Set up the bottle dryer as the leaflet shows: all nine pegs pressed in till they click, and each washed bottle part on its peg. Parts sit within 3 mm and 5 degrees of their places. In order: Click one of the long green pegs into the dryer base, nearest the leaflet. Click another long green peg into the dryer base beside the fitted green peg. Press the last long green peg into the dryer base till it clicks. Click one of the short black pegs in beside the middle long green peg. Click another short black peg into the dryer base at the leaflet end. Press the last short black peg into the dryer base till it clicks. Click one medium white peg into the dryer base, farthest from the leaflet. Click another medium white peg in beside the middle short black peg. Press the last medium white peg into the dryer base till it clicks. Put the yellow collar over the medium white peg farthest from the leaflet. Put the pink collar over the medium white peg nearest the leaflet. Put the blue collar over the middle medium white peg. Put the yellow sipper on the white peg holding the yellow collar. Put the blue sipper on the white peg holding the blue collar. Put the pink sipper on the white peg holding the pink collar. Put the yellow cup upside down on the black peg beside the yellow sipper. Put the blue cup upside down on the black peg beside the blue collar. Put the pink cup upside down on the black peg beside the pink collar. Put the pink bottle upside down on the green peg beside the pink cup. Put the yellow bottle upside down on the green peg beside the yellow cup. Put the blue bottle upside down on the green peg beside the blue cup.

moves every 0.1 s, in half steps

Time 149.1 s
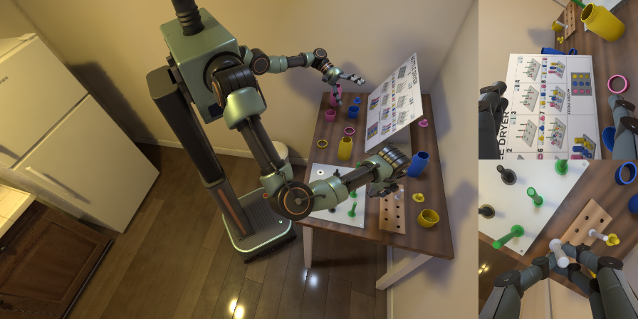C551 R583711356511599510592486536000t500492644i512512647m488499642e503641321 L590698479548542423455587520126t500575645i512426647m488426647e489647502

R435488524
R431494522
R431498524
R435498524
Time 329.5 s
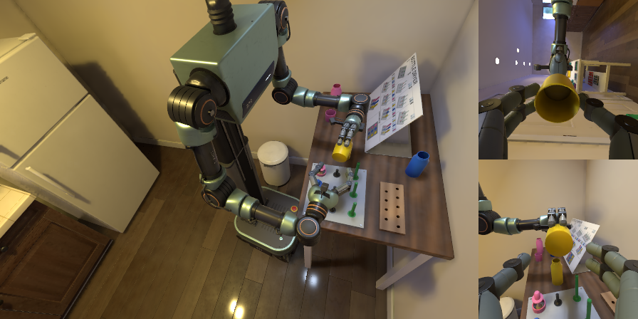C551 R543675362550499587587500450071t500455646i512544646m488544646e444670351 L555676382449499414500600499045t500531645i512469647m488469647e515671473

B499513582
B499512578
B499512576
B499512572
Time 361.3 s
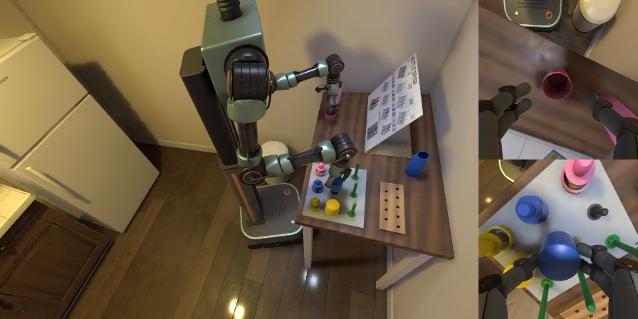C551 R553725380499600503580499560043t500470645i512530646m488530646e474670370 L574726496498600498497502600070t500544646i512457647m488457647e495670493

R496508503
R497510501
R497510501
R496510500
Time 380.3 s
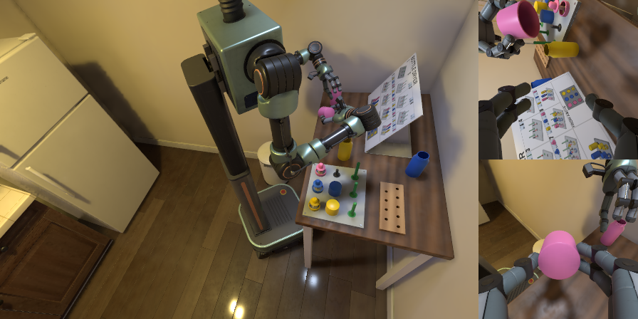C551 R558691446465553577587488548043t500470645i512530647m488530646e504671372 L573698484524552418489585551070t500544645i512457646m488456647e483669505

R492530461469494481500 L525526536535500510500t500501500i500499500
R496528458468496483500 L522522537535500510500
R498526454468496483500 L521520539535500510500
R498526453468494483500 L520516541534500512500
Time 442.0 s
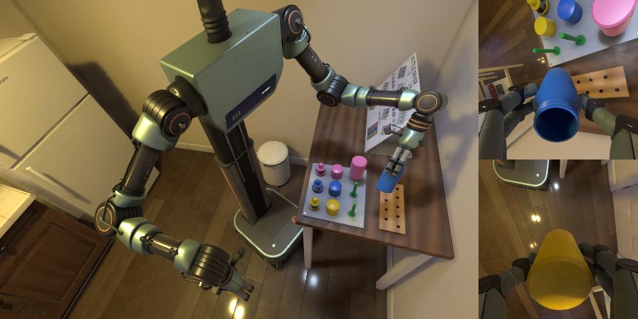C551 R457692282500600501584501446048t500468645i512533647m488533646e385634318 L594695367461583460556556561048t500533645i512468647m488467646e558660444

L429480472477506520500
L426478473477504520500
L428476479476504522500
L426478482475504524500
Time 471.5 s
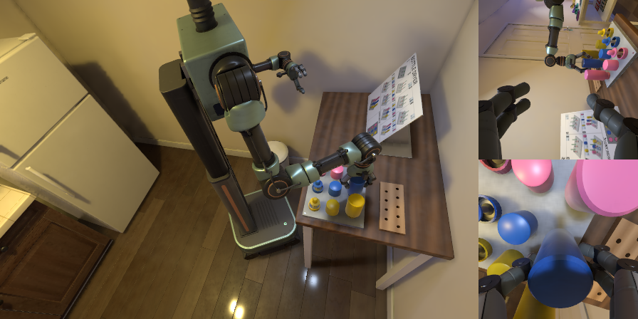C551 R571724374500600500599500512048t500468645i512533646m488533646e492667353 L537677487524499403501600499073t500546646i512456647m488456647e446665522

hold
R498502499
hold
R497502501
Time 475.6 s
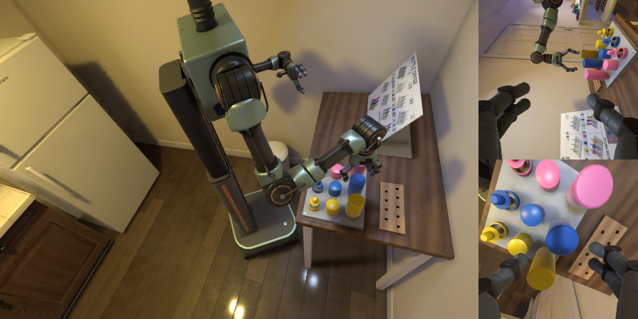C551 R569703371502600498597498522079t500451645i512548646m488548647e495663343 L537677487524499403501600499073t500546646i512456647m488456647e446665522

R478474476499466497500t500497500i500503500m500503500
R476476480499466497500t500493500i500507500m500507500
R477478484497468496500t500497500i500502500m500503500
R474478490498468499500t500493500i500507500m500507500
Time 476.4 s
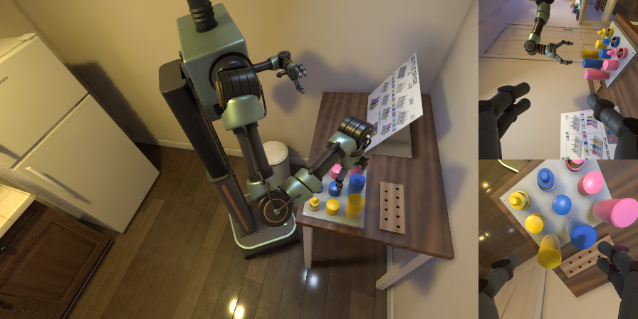C551 R558694366506600498574497567102t500440645i512559647m488559647e489650322 L537677487524499403501600499073t500546646i512456647m488456647e447665522

R467484500499466502500t500498500i500502500m500502500
R463484502500466504500t500492500i500508500m500508500
R462484504500468504500t500498501i500502500m500502500
R464486505499468506500t500492501i500508500m500508500
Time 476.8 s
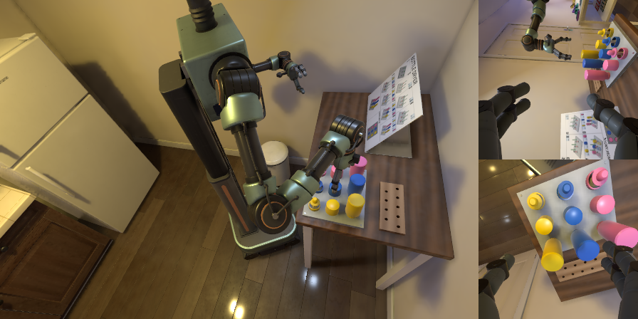C551 R550691366504600498555499583115t500433645i512565647m488566647e488642314 L537677487524499403501600499073t500546646i512456647m488456647e447665522

R463488507501468507500t500498500i500502500m500502500
R466490506502472505500t500494500i500507500m500506500
R471492504500478504500i500503500m500503500
R479494503500482504500t500495500i500504500m500505500
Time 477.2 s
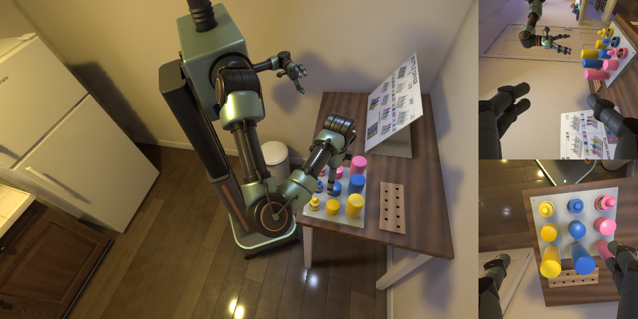C551 R543689367500600499537501593126t500427646i512572647m488572647e488636309 L537677487524499403501600499073t500546646i512456647m488456647e447665522

R483496503501488503500i500502500m500502500
R491496500500494500500
hold
hold
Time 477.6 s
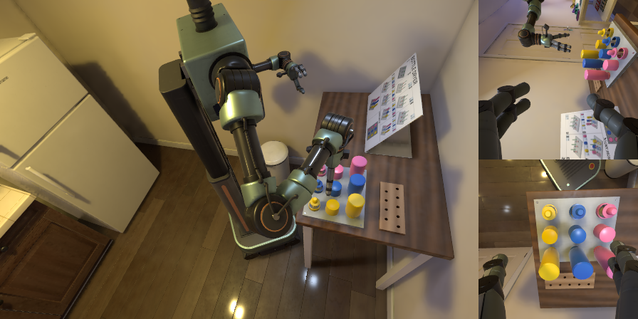C551 R541688367499600499531501595126t500424646i512574647m488574647e488634308 L537677487524499403501600499073t500546646i512456647m488456647e447665522

hold
hold
hold
hold
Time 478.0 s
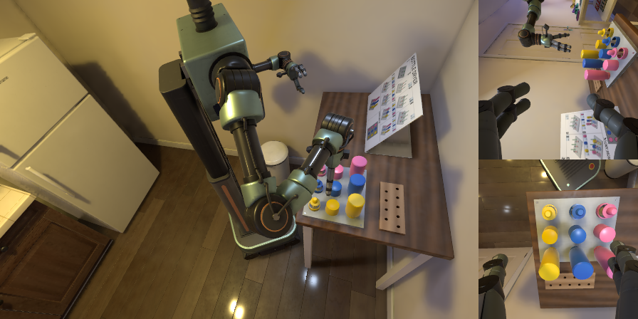C551 R541688367499600499531501595126t500424646i512574647m488574647e488634308 L537677487524499403501600499073t500546646i512456647m488456647e447665522

hold
hold
hold
hold
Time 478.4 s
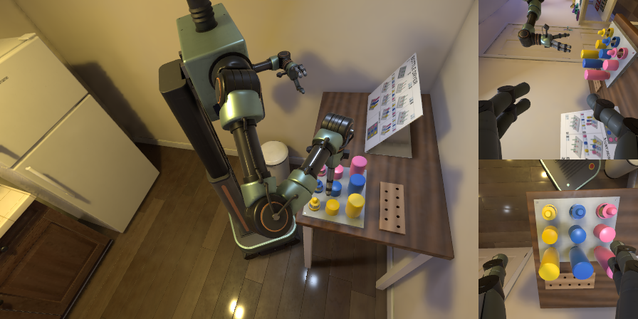C551 R541688367499600499531501595126t500424646i512574647m488574647e488634308 L537677487524499403501600499073t500546646i512456647m488456647e447665522

done
